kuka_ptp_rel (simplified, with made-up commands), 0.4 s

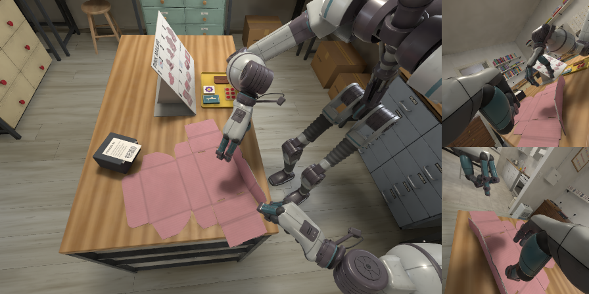R joints 62 31 -44 127 33 -86 30, 621 -7 941, 8 5 -100, 86 51 9, 66, tips 21 15 153, 29 101 154, 6 101 155. L joints 50 67 -36 108 142 -36 -80, 654 233 965, 28 -61 -74, -31 68 -67, 0, tips 30 -54 100, 26 -60 154, 8 -54 93. Torso joints 458. Base. Camera 885 335 1574, -30 -48 -83, -89 45 6

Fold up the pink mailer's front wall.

R: PTP_REL {A1 -3.55, A2 -1.71, A3 -1.56, A4 4.72, A5 -13.70, A6 -7.16, A7 11.67}
R: GRIP(66.4)
